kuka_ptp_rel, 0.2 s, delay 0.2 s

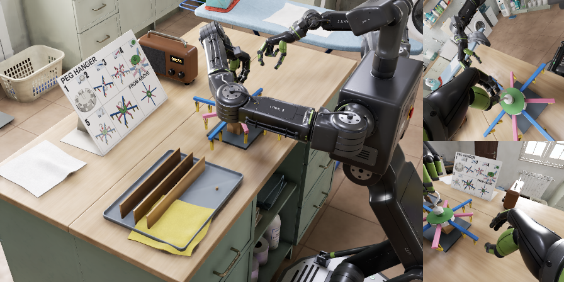R joints 91 80 -90 110 -78 41 -155, 481 -277 172, 1 50 -86, 98 15 9, 38, tips 15 20 124, 24 73 125, 7 74 125, -9 40 66, -21 39 60. L joints 93 12 -75 65 117 -84 -56, 492 -45 221, 1 0 -100, 37 93 0, 2, tips 16 -37 124, 24 -55 125, 6 -52 125, -11 -43 56, -22 -42 51. Torso joints 424. Base. Camera -228 1393 1162, 40 -69 -60, -87 -50 0

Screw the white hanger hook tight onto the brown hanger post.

R: PTP_REL {A1 0.02, A2 -0.02, A3 0.01, A4 0.03, A5 -0.06, A6 0.02, A7 0.08}
R: GRIP(38.9)
L: PTP_REL {A1 0.17, A2 -2.39, A3 0.49, A4 -4.43, A5 0.28, A6 -4.16, A7 -6.23}
L: GRIP(0.0)
